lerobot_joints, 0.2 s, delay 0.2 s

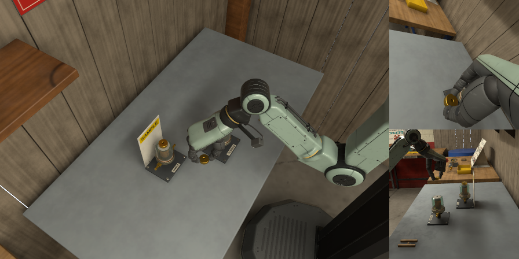R joints 2 0 130 16 -96 -20, 510 60 177, 1 1 -100, 91 42 1, 12, tips 19 34 149, 21 77 151, 8 54 75, -13 51 68. Torso joints 766. Camera 414 503 974, 16 -55 -82, -96 -27 0
{"j1.pos": 2.0, "j2.pos": 0.4, "j3.pos": 130.0, "j4.pos": 16.2, "j5.pos": -95.8, "j6.pos": -20.1, "grip.pos": 11, "thumb_x.pos": 19.3, "thumb_y.pos": 34.1, "thumb_z.pos": 148.6, "index_x.pos": 20.8, "index_y.pos": 76.9, "index_z.pos": 150.5, "middle_x.pos": 8.2, "middle_y.pos": 54.3, "middle_z.pos": 75.4, "ring_x.pos": -13.5, "ring_y.pos": 51.4, "ring_z.pos": 67.6, "t1.pos": 765.8}

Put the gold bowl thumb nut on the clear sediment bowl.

{"j1.pos": 15.2, "j2.pos": 0.4, "j3.pos": 131.1, "j4.pos": 23.3, "j5.pos": -100.4, "j6.pos": -29.4, "grip.pos": 0, "thumb_x.pos": 21.0, "thumb_y.pos": 46.9, "thumb_z.pos": 145.6, "index_x.pos": 22.3, "index_y.pos": 65.1, "index_z.pos": 146.5, "middle_x.pos": 8.2, "middle_y.pos": 53.9, "middle_z.pos": 75.7, "ring_x.pos": -13.4, "ring_y.pos": 51.4, "ring_z.pos": 67.5, "t1.pos": 765.9}
